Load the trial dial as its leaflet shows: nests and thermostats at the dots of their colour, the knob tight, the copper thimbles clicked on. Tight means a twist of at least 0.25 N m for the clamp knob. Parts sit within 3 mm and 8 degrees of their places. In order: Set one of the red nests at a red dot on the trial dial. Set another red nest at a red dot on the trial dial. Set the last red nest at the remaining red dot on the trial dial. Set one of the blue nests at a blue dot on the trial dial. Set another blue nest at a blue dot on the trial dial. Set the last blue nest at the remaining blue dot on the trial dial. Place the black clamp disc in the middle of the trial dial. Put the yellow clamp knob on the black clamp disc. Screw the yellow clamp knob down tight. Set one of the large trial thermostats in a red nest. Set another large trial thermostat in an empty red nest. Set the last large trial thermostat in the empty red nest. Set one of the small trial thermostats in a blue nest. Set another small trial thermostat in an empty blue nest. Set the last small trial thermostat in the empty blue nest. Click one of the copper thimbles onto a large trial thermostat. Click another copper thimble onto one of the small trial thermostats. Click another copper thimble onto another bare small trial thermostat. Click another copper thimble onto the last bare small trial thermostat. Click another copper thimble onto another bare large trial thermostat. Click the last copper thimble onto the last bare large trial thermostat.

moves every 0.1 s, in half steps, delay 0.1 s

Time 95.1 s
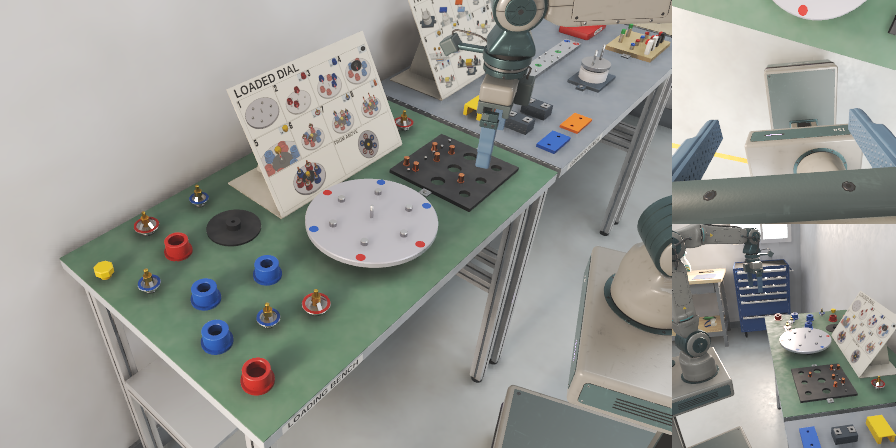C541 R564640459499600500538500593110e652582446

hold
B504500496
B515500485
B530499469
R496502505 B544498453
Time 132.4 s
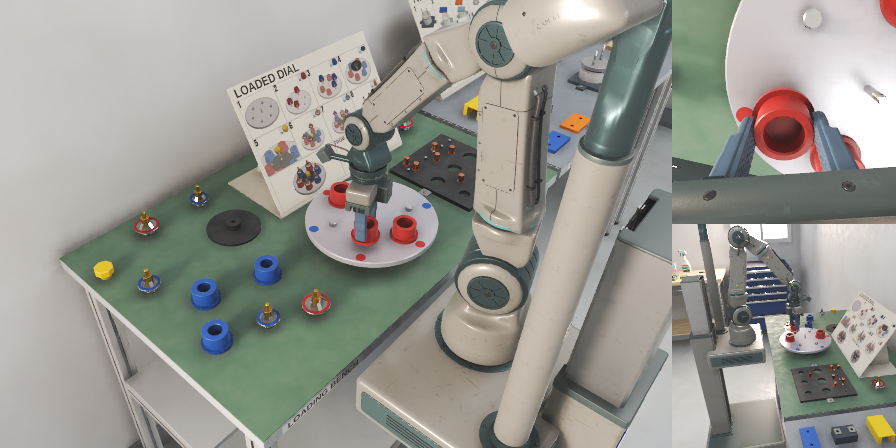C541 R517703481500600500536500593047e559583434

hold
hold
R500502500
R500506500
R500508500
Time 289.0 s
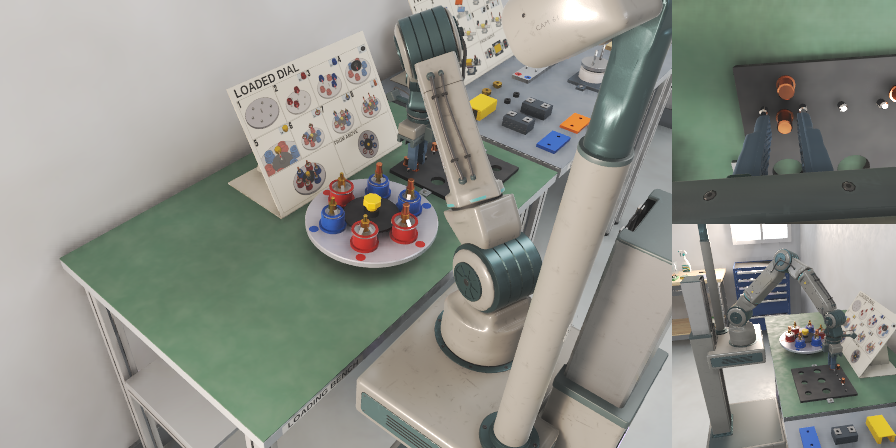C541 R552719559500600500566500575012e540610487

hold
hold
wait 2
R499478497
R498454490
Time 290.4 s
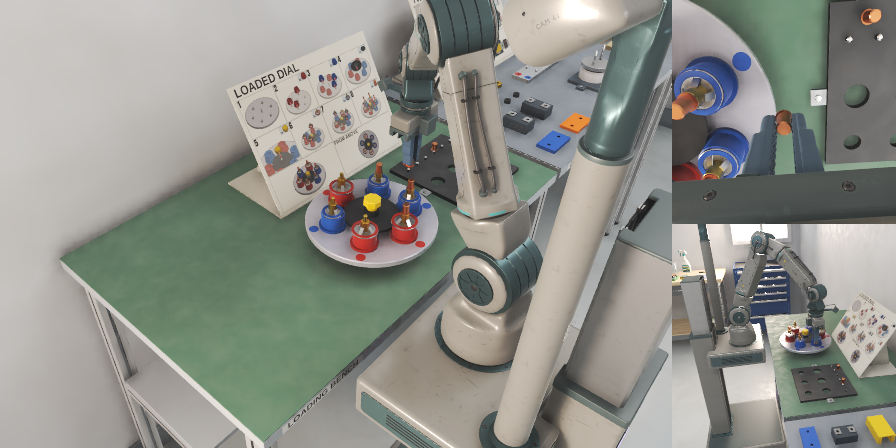C541 R541695527500600501566499575013e548587450

R420466403
R413470411
R405474418
R401478428
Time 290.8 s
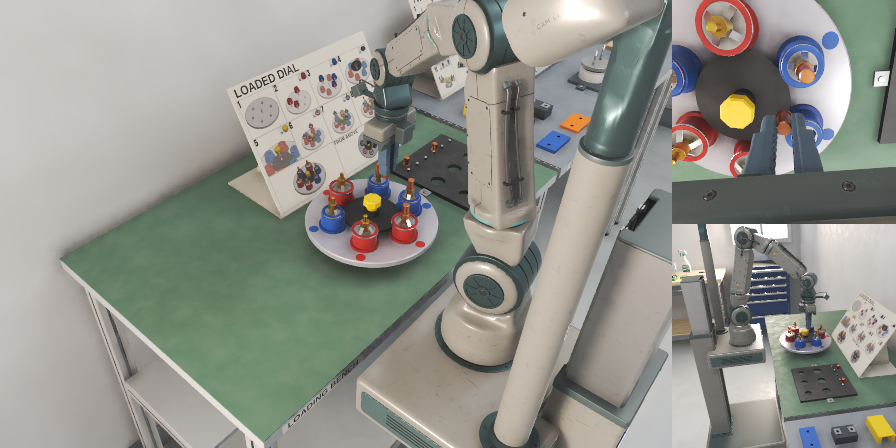C541 R525688507500600501566500575012e556584438

R401484441
R411490454
R432498470
R455504484
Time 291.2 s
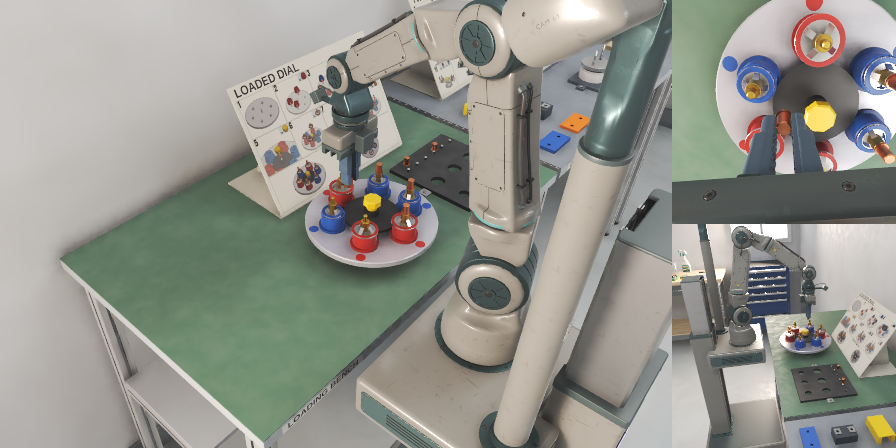C541 R505685496500600500566500575012e553584436

R478504495500500500500
hold
R500500500
hold
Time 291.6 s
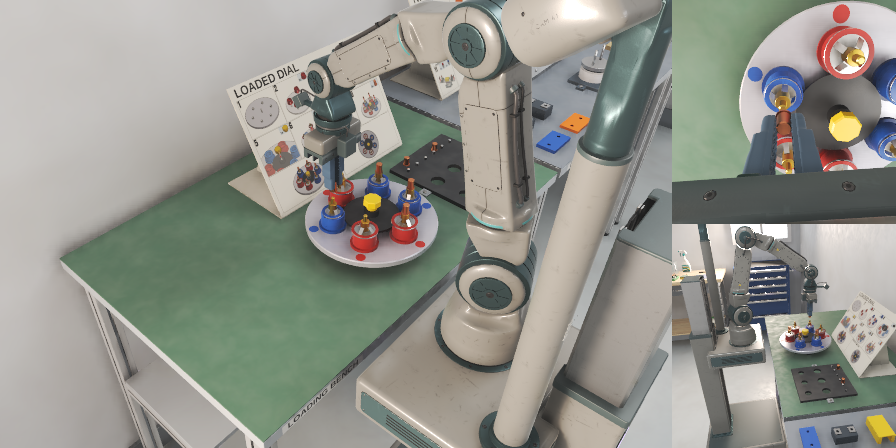C541 R501686495500600500566500575012e551584436

R500502500
R498504499
R498508499
R497510501
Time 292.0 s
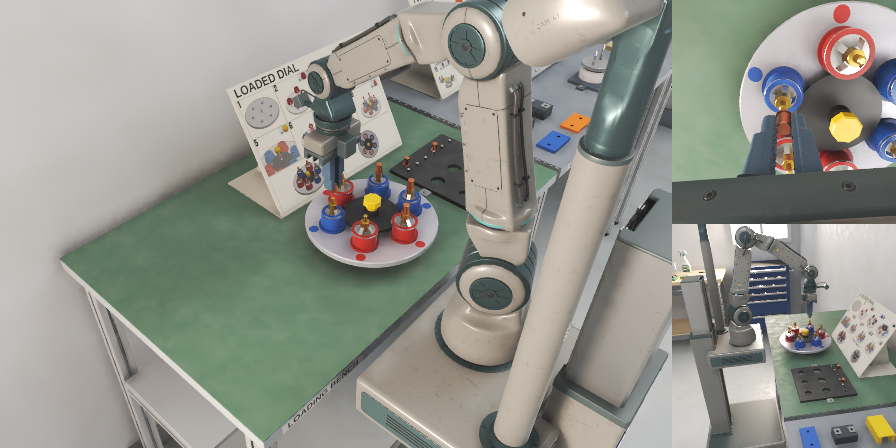C541 R501687495500600500566500575012e551584437

R500512500
R500510500
R500510500
R500510500
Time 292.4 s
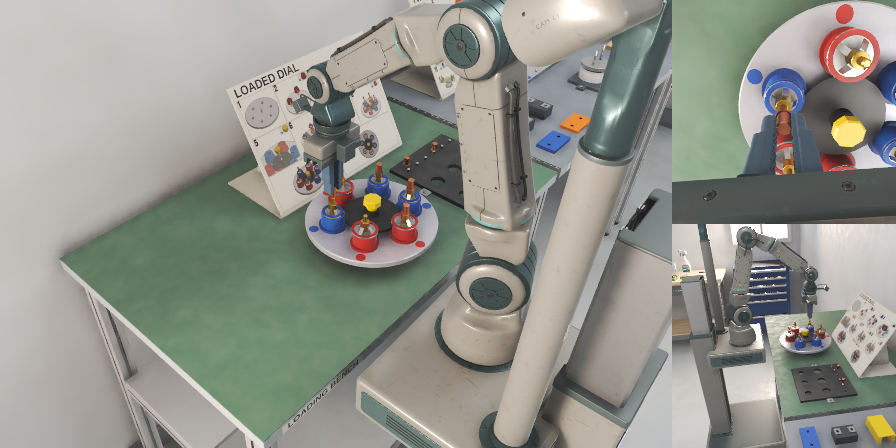C541 R501689495500600500566500575012e549585437

R500512500
R500510500
R500510500
R500510500
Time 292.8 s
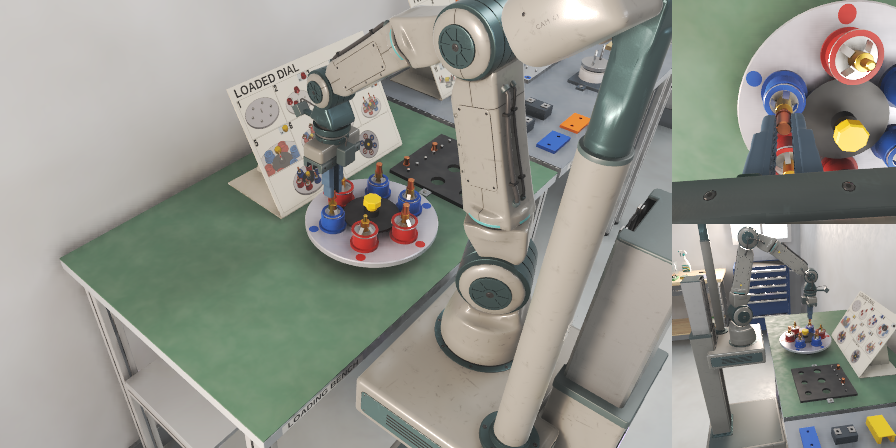C541 R501691495500600500566500575012e548585438

R500510500
R500510500
R500512500
R500512500
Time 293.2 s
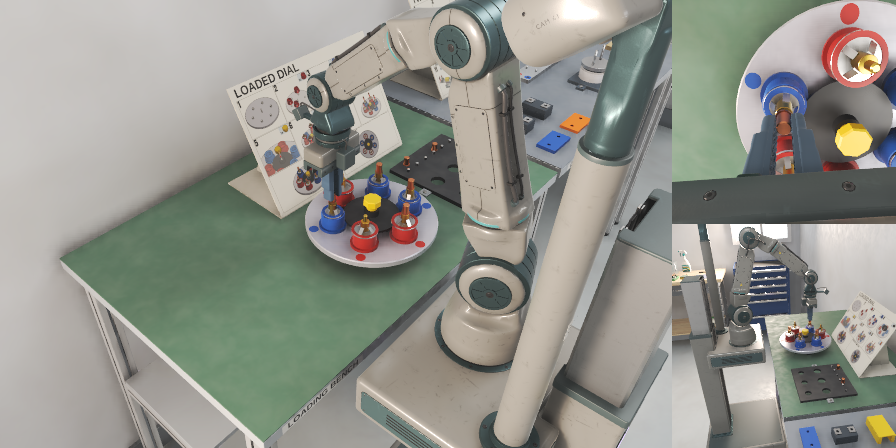C541 R501693495500600500566500575012e547585438

R500510500
R502512501
R502516501
hold
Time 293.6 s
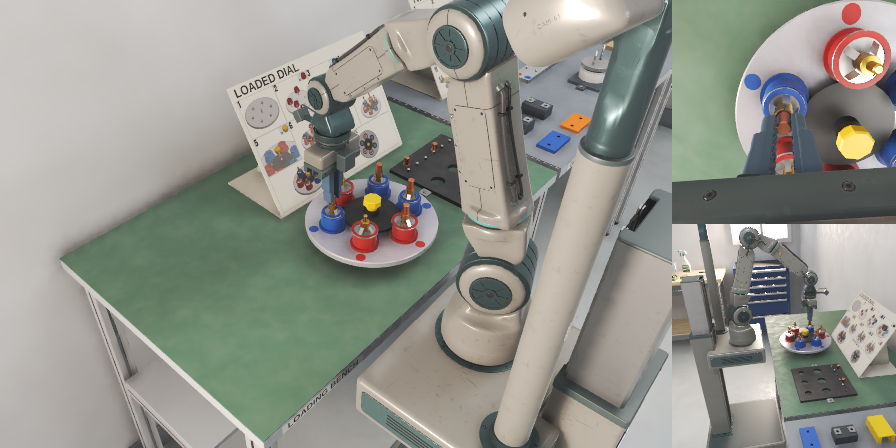C541 R501694495500600500566500575012e546585439

R500514500
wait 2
R500510500500500500510
R500506500
R500504500
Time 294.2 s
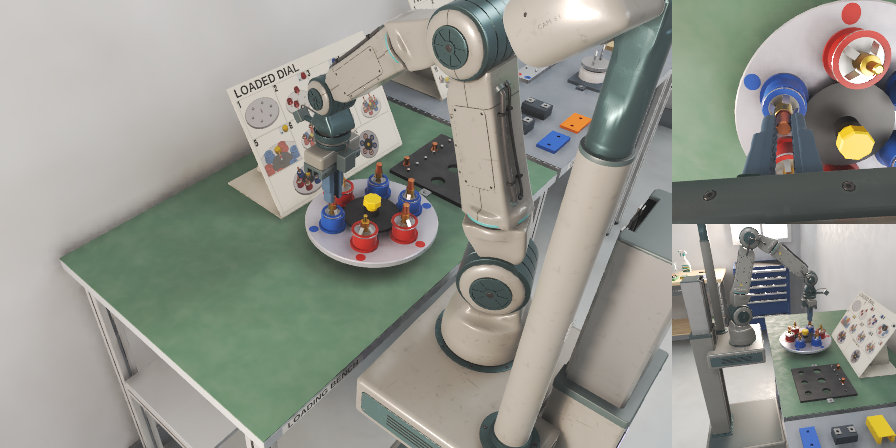C541 R501695495500600500566500575022e546586439

hold
hold
hold
R500498500
hold
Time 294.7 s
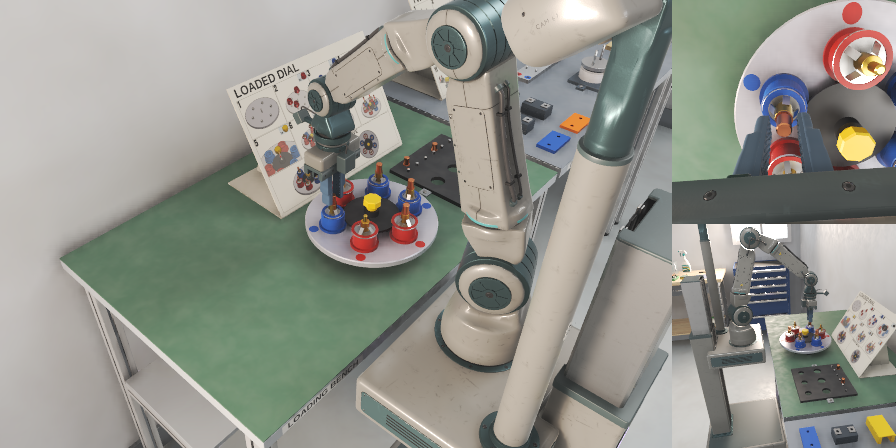C541 R501695495500600500566500575022e546585439

hold
hold
R501476503500500500505
R506450511
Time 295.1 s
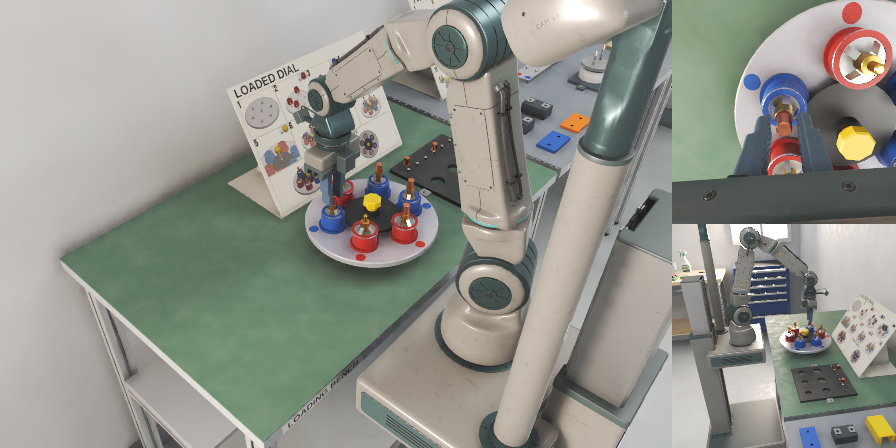C541 R501693495500600500566500575024e547585438

R523434537
R541438566
R556462591
R564492603
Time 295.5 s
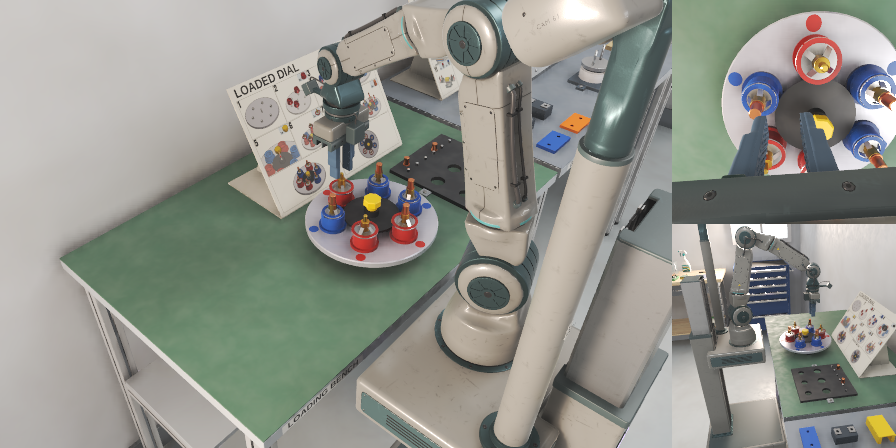C541 R508681507500600500566500575027e551585439

R566516608
R564530607e451526561
R565538605
R564544603
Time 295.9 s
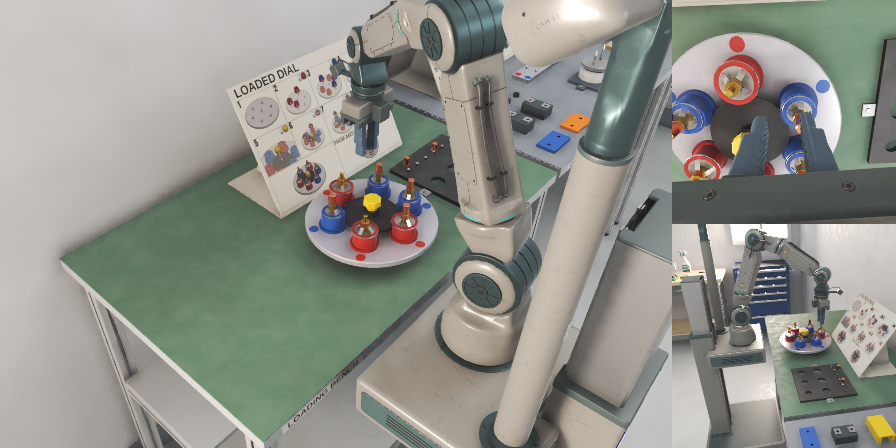C541 R522686528500600500566500575027e542589451

R564548603
R563552600500500500500
R559556598
R558560596
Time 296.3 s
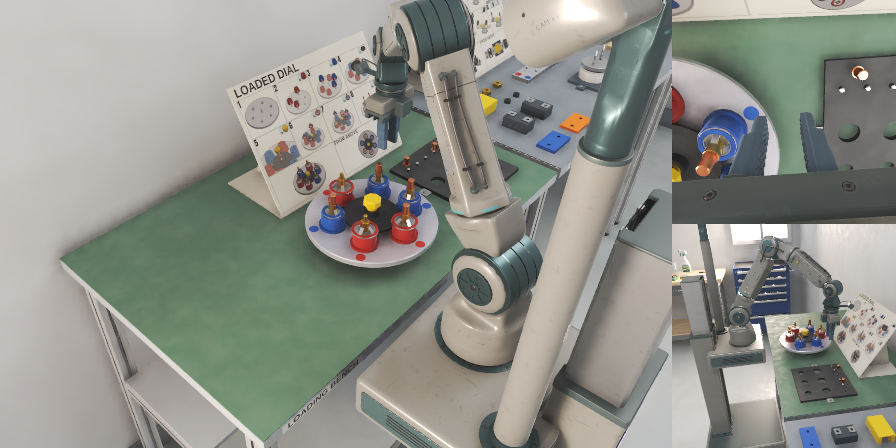C541 R535697549500600499566501575027e537599470

R554558585
R545554572
R530542551
R517532531
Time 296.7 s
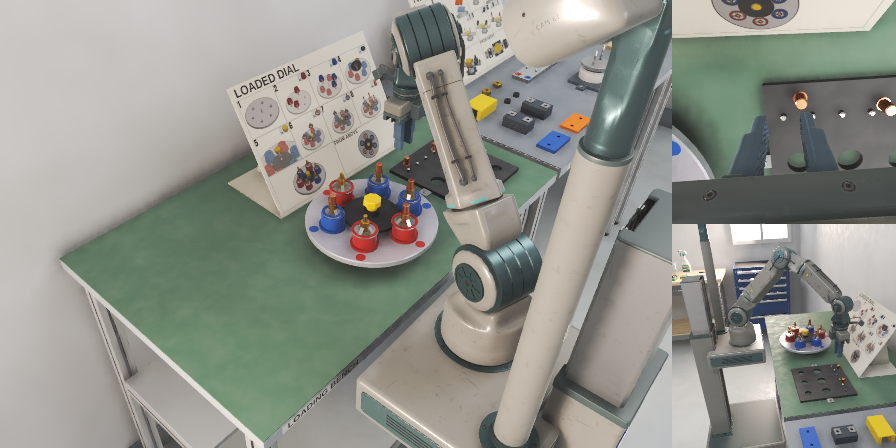C541 R545708564500600499566501575027e538609486

R507518514
hold
hold
hold
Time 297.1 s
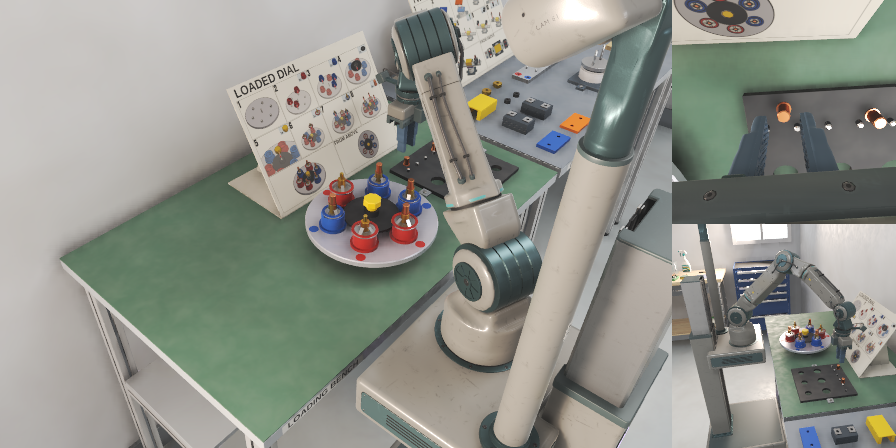C541 R546710566500600500566500575027e539611488

R502520495
R506540492
R505544493
R503534497500500500495
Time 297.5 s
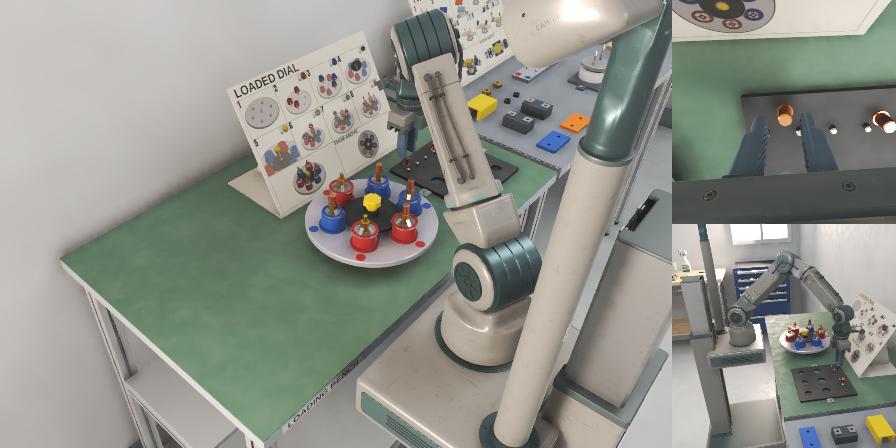C541 R546716565500600500566500575027e538612489

R501518498
hold
hold
R500500500500500500478
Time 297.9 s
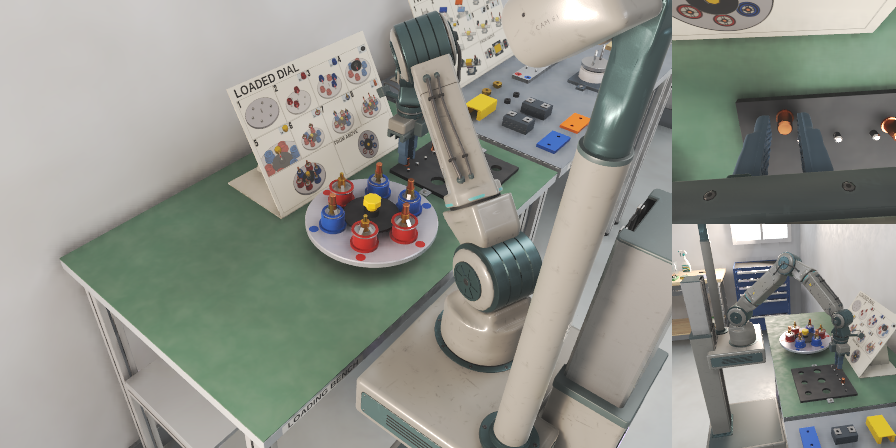C541 R547719564500600500566500575022e538613490

hold
hold
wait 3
R497474497e495490487
R492448492e494476473
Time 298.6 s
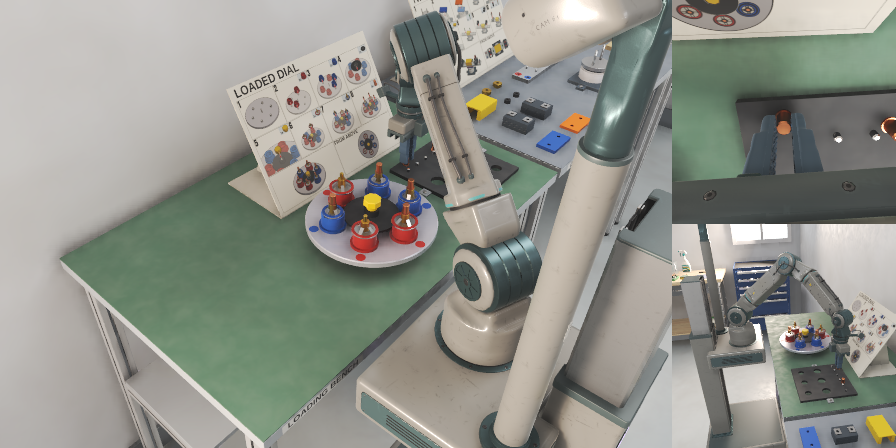C541 R547718564500600500566500575012e538613489

R474424469e492456448
R454416445
R436418421
R426428410
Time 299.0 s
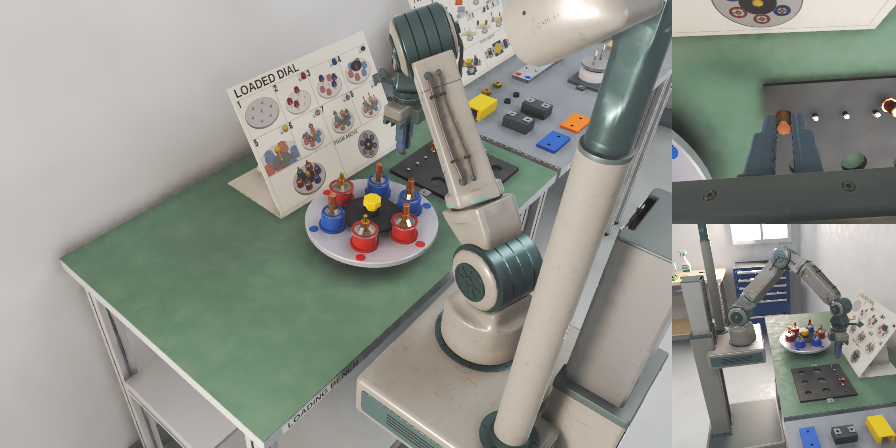C541 R540703557500600500566500575012e537602476

R421440406
R419448403
R417456400
R417460400
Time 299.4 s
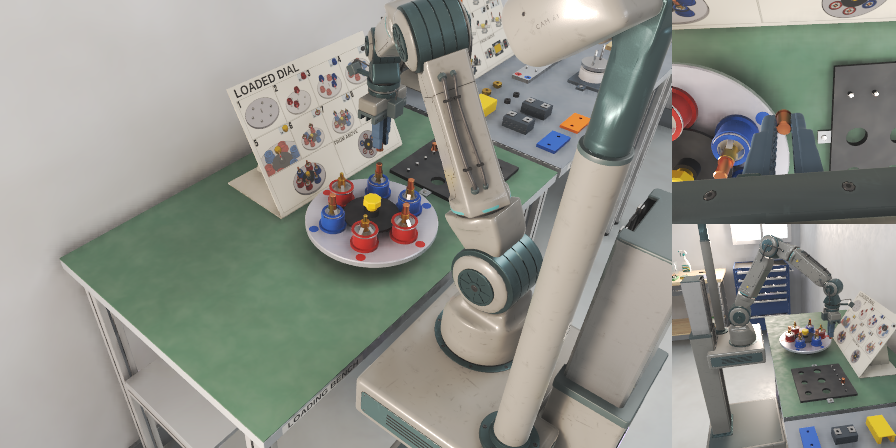C541 R524691537500600500566500575012e538592457

R423470407500500500500
R432478417
R449492438
R465500460
